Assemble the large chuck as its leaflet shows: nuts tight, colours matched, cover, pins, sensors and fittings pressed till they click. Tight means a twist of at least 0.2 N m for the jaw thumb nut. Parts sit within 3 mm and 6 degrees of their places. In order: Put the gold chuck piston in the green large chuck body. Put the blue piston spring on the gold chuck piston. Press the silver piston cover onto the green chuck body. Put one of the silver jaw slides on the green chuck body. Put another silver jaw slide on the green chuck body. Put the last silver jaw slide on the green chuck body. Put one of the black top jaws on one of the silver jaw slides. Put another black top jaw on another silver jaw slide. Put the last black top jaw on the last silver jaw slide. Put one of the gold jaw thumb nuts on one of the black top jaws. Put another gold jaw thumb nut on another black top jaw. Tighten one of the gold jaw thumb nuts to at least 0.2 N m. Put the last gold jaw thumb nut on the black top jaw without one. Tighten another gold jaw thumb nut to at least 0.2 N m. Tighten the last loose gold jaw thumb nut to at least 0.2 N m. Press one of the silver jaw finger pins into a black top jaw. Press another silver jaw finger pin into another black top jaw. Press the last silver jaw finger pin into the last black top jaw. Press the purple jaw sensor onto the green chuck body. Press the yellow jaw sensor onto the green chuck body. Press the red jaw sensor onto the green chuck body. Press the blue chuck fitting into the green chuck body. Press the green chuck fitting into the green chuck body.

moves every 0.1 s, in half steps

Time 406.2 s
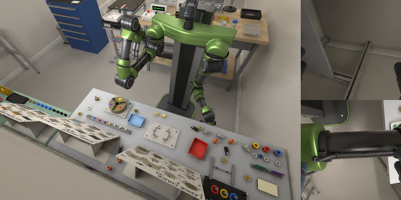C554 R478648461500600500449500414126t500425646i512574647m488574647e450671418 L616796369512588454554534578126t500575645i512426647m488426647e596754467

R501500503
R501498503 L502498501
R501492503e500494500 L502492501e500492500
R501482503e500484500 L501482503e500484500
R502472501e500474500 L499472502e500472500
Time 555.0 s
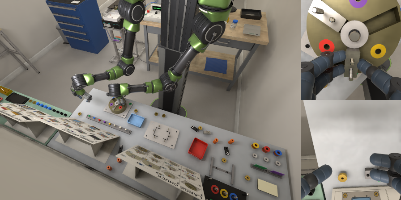C554 R367713410500600501593500464050t500466631i512533632m488533632e448678458 L437720407500600500487500599015t500517645i512486646m488485646e523672410

L504504502
hold
hold
Lt500490496i500510496m500509496
Lt500496499i500504499m500504499
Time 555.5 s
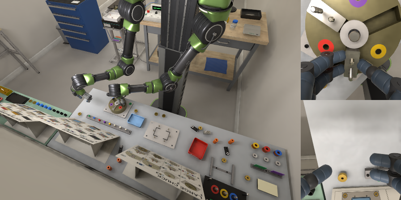C554 R367712410500600501593500464050t500466631i512533632m488533632e448678458 L437720407500600500487500599015t500517645i512485646m488485646e523672410

Lt500501500i500499500m500499500
Lt500502500i500498500m500498500
Lt500503500i500497500m500497500
Lt500504500i500496500m500496500
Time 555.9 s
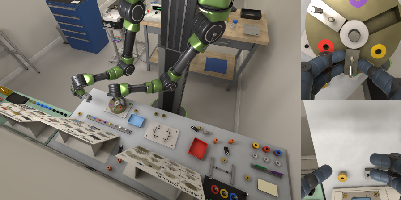C554 R367713410500600501593500464050t500466631i512533632m488533632e448678458 L437720407500600500487500599020t500519645i512483646m488482646e523672410

Lt500509500i500491500m500493500
Lt500509500i500490500m500493500
Lt500508500i500491500
Lt500505500i500493500
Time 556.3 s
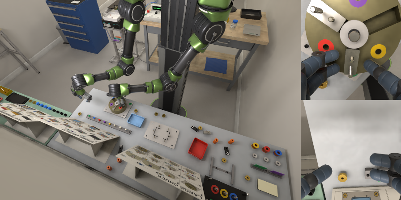C554 R367712410500600501593500464050t500466631i512533632m488533632e448678458 L437720407500600500487500599037t500529645i512473646m488476646e523672410

Lt500501500i500497500
Lt500497500i500503500m500502500
L503498499t500491498i500508499m500506499
L503494499t500486496i500512497m500510497
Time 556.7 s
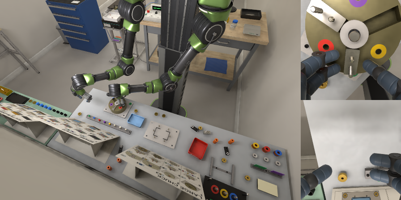C554 R367712410500600501593500464050t500466631i512533632m488533632e448678458 L437720407500600500487501599029t500524644i512476646m488479646e523672410

L503488499t500487496i500511497
L502480501t500505502i500496501m500494501
L502474501
L504470502
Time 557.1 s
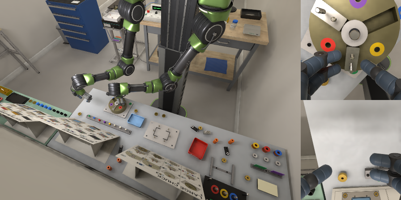C554 R367712410500600501593500464050t500466631i512533632m488533632e448678458 L437717407500600500487501599030t500524645i512477646m488477646e523672410

L504468502i500497501
L502466501
L502468501
L502476501
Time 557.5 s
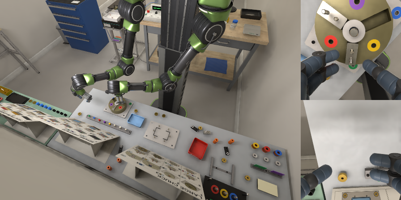C554 R367712410500600501593500464050t500466631i512533632m488533632e448678458 L437712407500600499487501599034t500526645i512475646m488475646e522672410

hold
hold
hold
hold
L526494468502484501500
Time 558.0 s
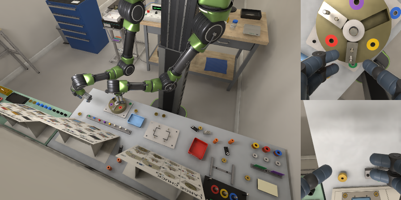C554 R367712410500600501593500464050t500466631i512533632m488533632e448678458 L437711407500600500487500599034t500526645i512475646m488475646e522672410

L553492436502468501500
L577490413500458500500
L587490411500454500500
L591488412500454500500
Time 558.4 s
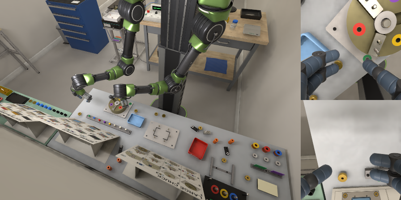C554 R367712410500600501593500464050t500466631i512533632m488533632e448678458 L447710396500600500468500595034t500526645i512475646m488475646e531676408

L591490417500454500500
L593490422498454499500
L594490429498454499500
L594490434498454499500
